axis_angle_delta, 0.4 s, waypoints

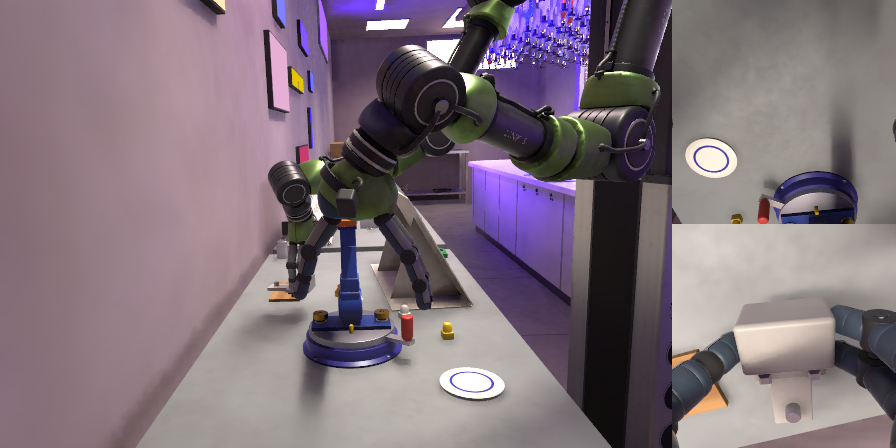R 567 -235 90, 0 3 -100, 48 88 3, 45, tips 0 -30 144, 12 32 146, -12 32 147. L 601 320 233, 0 0 -100, 86 -50 0, 126, tips 0 75 145, 12 -74 147, -12 -74 147. Base. Camera 762 854 415, -24 -95 -18, -97 25 -4

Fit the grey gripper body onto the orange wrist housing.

right position: 3.6 8.7 11.7; rotation: 0.09 -0.01 1.00 30.0; gripper: 3.1; thumb: 0.0 2.7 -1.1; index: 0.0 -2.5 -0.7; middle: 0.0 -2.5 -0.7
left position: 0.1 0.0 0.0
base: 0.0 0.0 0.0
